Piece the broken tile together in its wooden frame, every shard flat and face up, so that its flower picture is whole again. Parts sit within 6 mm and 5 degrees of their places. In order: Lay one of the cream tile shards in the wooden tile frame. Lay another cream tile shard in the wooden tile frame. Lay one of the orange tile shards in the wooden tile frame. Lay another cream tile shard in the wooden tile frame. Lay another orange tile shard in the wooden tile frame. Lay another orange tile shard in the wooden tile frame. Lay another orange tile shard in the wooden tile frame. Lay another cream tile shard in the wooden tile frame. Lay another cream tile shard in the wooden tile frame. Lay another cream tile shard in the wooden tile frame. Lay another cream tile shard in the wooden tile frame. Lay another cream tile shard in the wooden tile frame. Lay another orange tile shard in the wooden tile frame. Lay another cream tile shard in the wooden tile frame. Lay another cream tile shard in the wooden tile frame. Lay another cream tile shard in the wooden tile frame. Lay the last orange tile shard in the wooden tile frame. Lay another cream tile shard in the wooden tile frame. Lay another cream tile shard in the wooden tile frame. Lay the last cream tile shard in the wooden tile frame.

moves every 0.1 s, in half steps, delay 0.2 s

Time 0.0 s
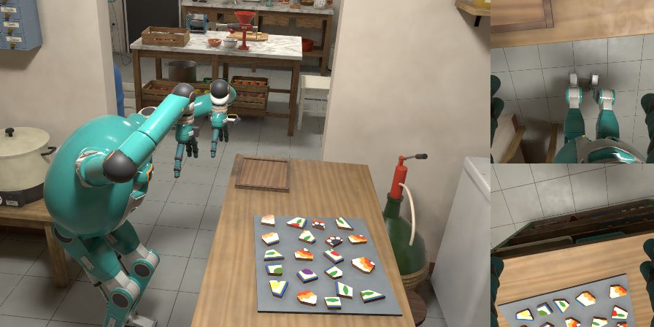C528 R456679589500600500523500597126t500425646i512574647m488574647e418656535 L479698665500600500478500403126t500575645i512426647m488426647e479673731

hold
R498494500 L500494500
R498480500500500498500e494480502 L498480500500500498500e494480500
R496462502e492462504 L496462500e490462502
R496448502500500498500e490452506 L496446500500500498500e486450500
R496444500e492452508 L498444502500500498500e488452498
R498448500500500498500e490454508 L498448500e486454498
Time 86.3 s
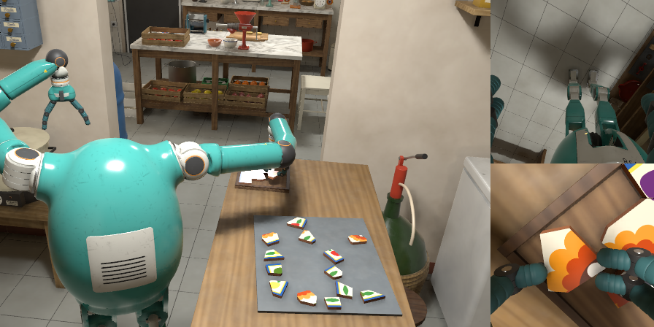C528 R536735685500600500421500562040t500470630i512528631m488527630e534678612 L340671643500600500594500533126t500575645i512426647m488426647e292645596

R496522515502496499500
R498512505
hold
hold
hold
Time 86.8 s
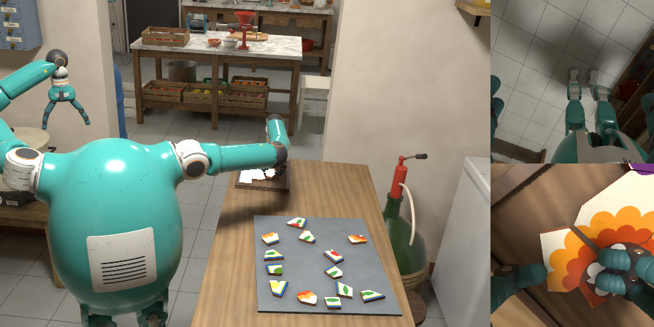C528 R534740692500600500418500557040t500470630i512528631m488527630e531681617 L340671643500600500594500533126t500575645i512426647m488426647e292645596

R500500500497496499500
R499500498495492498500
R499504498497492499500
R500508500
R496510502500500500500
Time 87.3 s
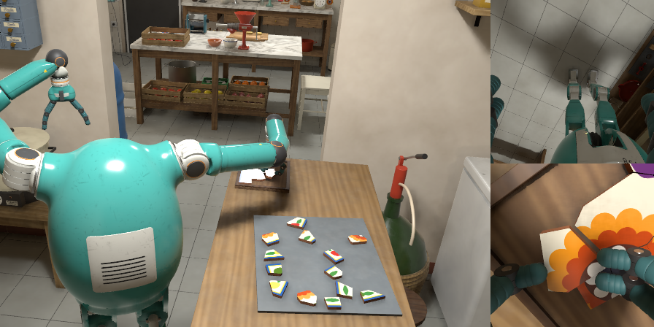C528 R534741691501600498415501553040t500470630i512528631m488527630e530681618 L340671643500600500594500533126t500575645i512426647m488426647e292645596

R496508504
R496506504
R497506504
R498506501t500507497i500494498m500496499
Rt500502499i500498499m500499499
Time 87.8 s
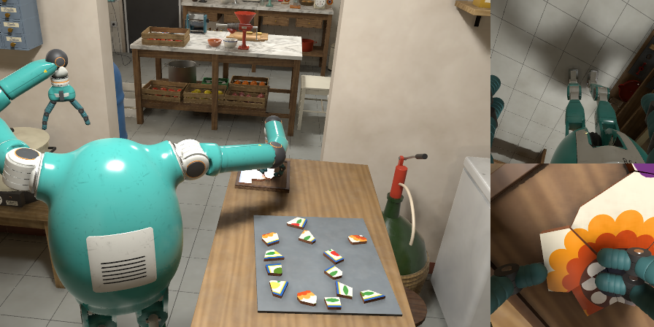C528 R533743692501600498415501553040t500470630i512528631m488527631e529683619 L340671643500600500594500533126t500575645i512426647m488426647e292645596

Rt500499500i500501500m500501500
Rt500498500i500502500m500502500
Rt500497500i500503500m500503500
Rm500503500
hold
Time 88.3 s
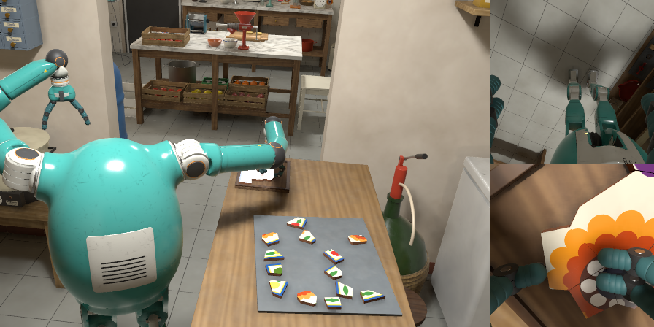C528 R533743692501600498415501553044t500468630i512530631m488529630e529683619 L340671643500600500594500533126t500575645i512426647m488426647e292645596

hold
Rm500501500
hold
Rt500501500
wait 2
R500494500
R500488500
R501480493500504500500
R504476480500508500500
R511476454500518500500
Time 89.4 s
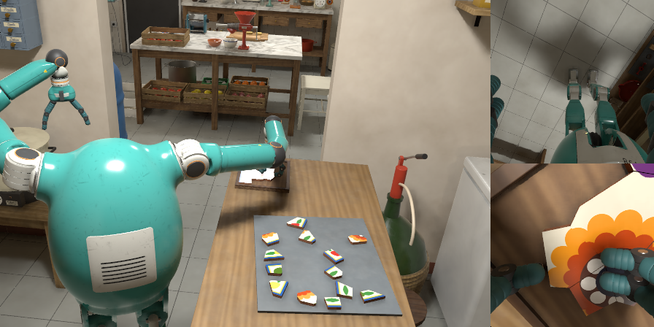C528 R533742692501600498415502553046t500468630i512531631m488531630e530683619 L340671643500600500594500533126t500575645i512426647m488426647e292645596

R516480429500526500500
R517482418500530500500e538478419
R518484415500534500500e532492417
R521490407498538501500e527502411
R523490397498540501500
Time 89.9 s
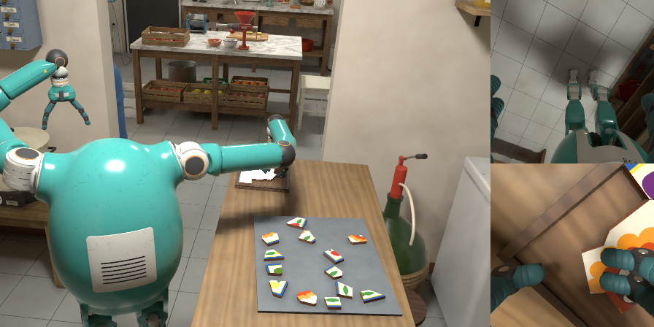C528 R537735676501600499429501570046t500468630i512531631m488531630e539676600 L340671643500600500594500533126t500575645i512426647m488426647e292645596

R525490385498544501500
R527488379500548500500i500499500
R529490374500550500500
R528492372498550501500
R527494370498552501500
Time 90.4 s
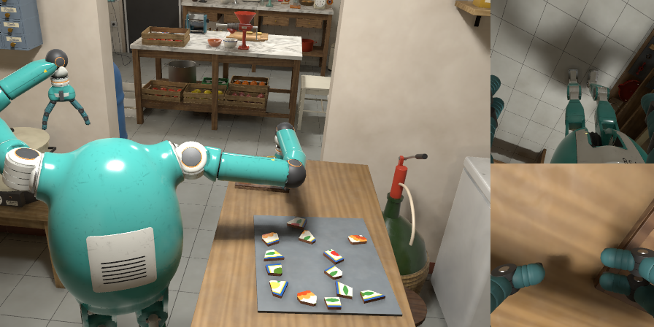C528 R543733649500600499459501591046t500468630i512531631m488531630e543680575 L340671643500600500594500533126t500575645i512426647m488426647e292645596

R525494371498552501500t500501500m500499500
R527496370498550501500
R528496372500550500500
R529498374499550498500
R529500374497550499500i500499500
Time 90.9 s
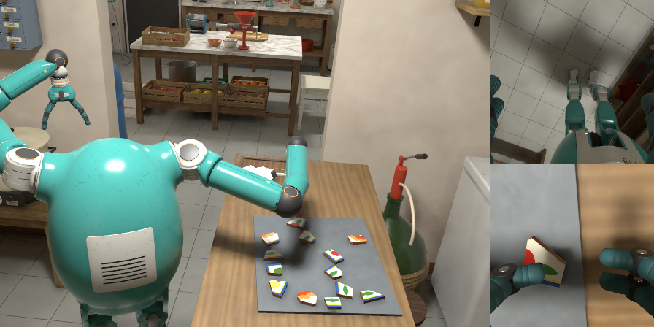C528 R551731610499600500511500599044t500469630i512530631m488530630e533685536 L340671643500600500594500533126t500575645i512426647m488426647e292645596

R526500373498550501500
R524498374500552500500
R524498374500552500500
R525500371498550501500
R527504370497550499500e438502452
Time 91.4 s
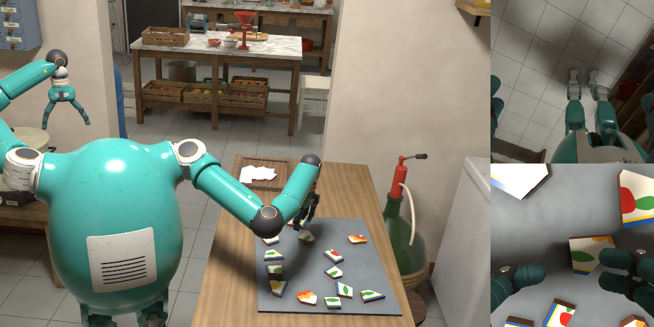C528 R558730575499600500557500582044t500469630i512530631m488530630e516685513 L340671643500600500594500533126t500575645i512426647m488426647e292645596

R528506372499550498500e444514463
R528506372500550500500e451514473
R527508370499550498500e461510479
R527510370497550499500e469508487
R525514371497550499500e479506490
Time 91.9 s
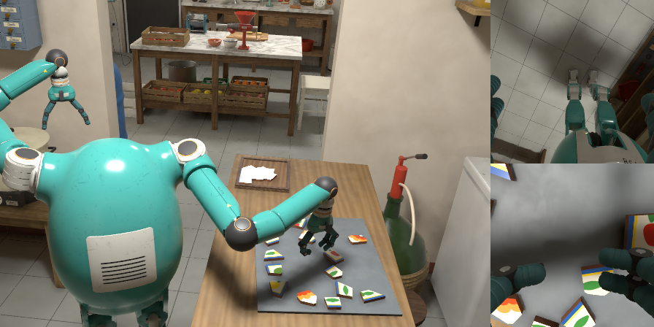C528 R566731540499600501589500546044t500469630i512530631m488530630e501687503 L340671643500600500594500533126t500575645i512426647m488426647e292645596

R524516383497546499500e490502494
R523520402499540498500
R518522428499528498500
R512522461497516499500e504510507
R505518484497508499500e504516509
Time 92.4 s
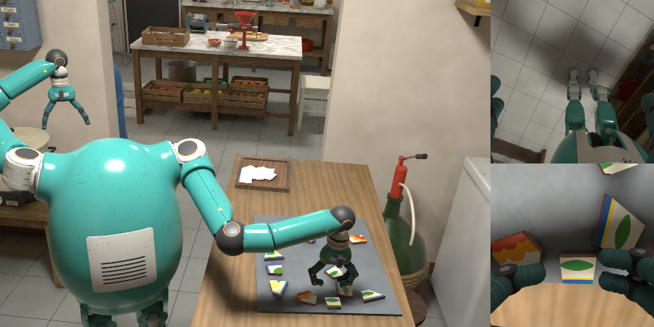C528 R572736508500600501600500505044t500469630i512530631m488530630e499688502 L340671643500600500594500533126t500575645i512426647m488426647e292645596

hold
hold
hold
R500502500
R501512502500498500500
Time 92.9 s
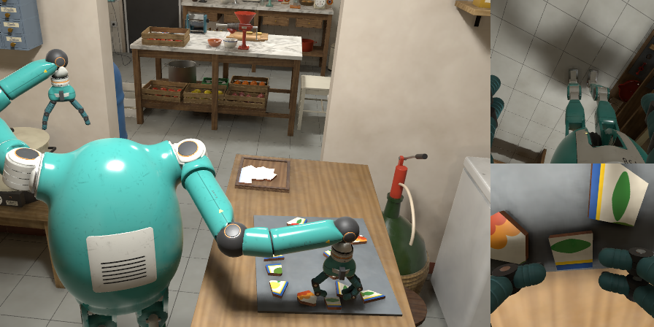C528 R573738505500600500600500500044t500469630i512530631m488530630e499690503 L340671643500600500594500533126t500575645i512426647m488426647e292645596

R500524504
R500528504
R501524502
R501518502500498500500
R501512502t500505500i500496500m500496500
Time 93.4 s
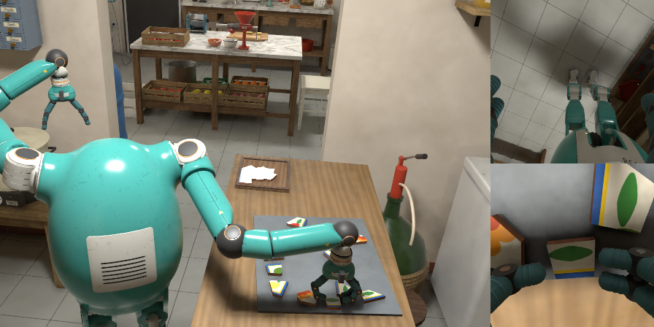C528 R573743506500600500600500501044t500469630i512530631m488530630e499692503 L340671643500600500594500533126t500575645i512426647m488426647e292645596

R500506500t500506500i500495500m500490500
Ri500495500m500495500
Rt500499500i500499500m500499500
Rt500502498i500498499m500499499
Rm500498499
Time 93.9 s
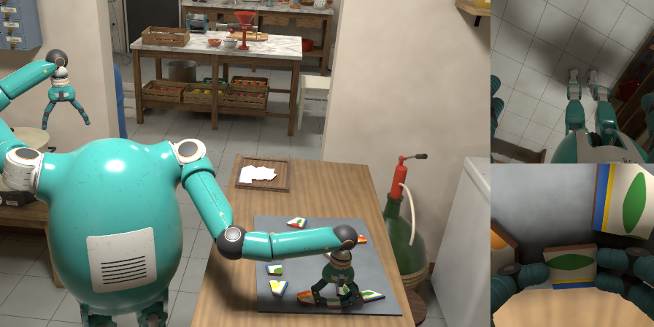C528 R574745506500600500600500502038t500472630i512527631m488526631e499693504 L340671643500600500594500533126t500575645i512426647m488426647e292645596

Rt500504498i500497499m500497499
R500498500
R500496500
R500492500i500497499
R501488502i500497499
R498480505
R496474513t500504499i500496499m500496499
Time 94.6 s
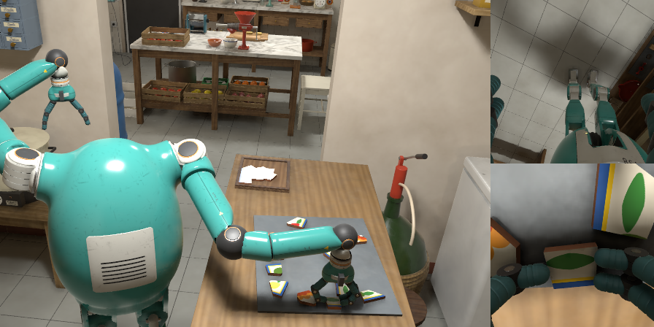C528 R573744506500600500600500502036t500473629i512526631m488526630e499692503 L340671643500600500594500533126t500575645i512426647m488426647e292645596

R488474535500502500500
R482478558t500506498i500495498m500495498
R474480587501502502500i500494498m500495498
R468480610501502502500t500507497m500494498
R464484621500502500500t500508497i500493498e508528516
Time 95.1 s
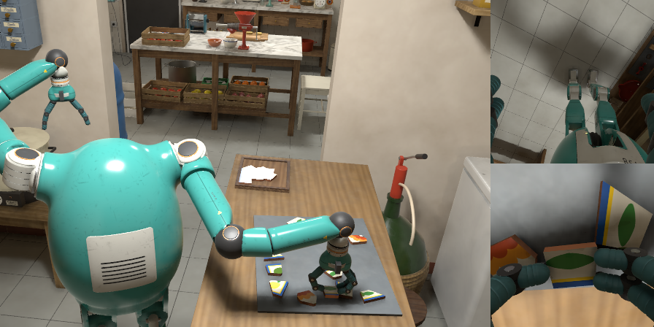C528 R571738513500600499600500501036t500472630i512526631m488525631e498691503 L340671643500600500594500533126t500575645i512426647m488426647e292645596

R462486626502504499500
R461488629503504501500
R460490630
R460492630501502502500e548500530
R460492630501504502500e555490535
